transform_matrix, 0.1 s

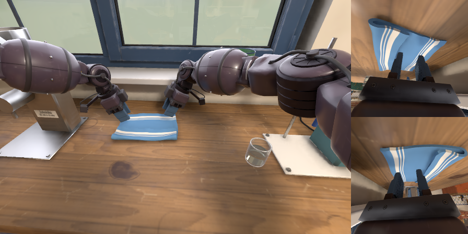R 801 74 943, -7 47 -88, -96 -28 -8, 32. L 758 241 942, 15 -31 -94, 97 24 7, 32. Head 4 34. Camera 261 6 1281, 82 6 -56, 7 -100 0
right matrix: 0.286 -0.956 -0.068 0.801 -0.838 -0.284 0.467 0.074 -0.465 -0.076 -0.882 0.943; gripper: 0.032
left matrix: -0.207 0.967 0.147 0.758 0.919 0.243 -0.309 0.241 -0.335 0.072 -0.940 0.942; gripper: 0.032
head: 0.074 0.600

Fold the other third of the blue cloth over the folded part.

right matrix: 0.264 -0.962 -0.065 0.802 -0.844 -0.263 0.468 0.076 -0.468 -0.069 -0.881 0.944
left matrix: -0.230 0.961 0.156 0.758 0.911 0.269 -0.313 0.241 -0.343 0.070 -0.937 0.942
